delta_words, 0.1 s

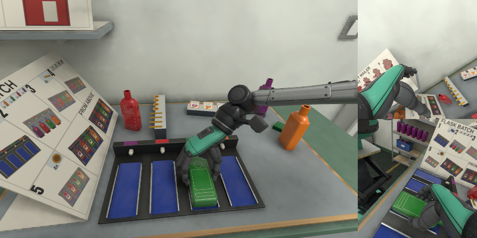R 60 377 253, 4 94 -34, -99 0 -12, 52, tips 16 13 124, 21 80 125, 4 80 125, -12 80 121, -28 79 109. L -129 -57 396, -2 98 22, 9 22 -97, 96, tips 15 12 123, 21 -106 124, 4 -106 125, -13 -107 122, -28 -104 102. Base. Head -6 29. Camera 425, 1 60 80, 100 -1 0

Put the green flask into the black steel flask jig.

R up 1 away 2 close 15t501532493i500483498m500492498r499496500l501499500 L right 0 B500500500
